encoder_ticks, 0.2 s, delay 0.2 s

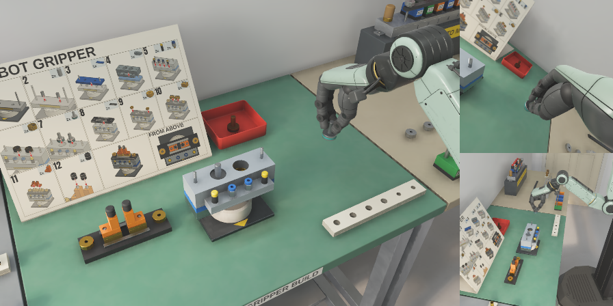R joints 17 -8 129 -1 -79 1, 496 -112 981, 7 -3 -100, 95 -31 7, 2, tips 19 44 148, 31 65 150, 8 64 149, -14 51 69. Torso joints 753. Camera 150 548 1524, 52 -54 -66, -72 -69 -1
2242,1952,3516,2034,1145,2057,2,19,44,148,31,65,150,8,64,149,-14,51,69,753

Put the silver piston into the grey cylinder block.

2046,2004,3540,1911,1051,2211,0,20,49,146,30,61,149,8,63,148,-13,50,70,753
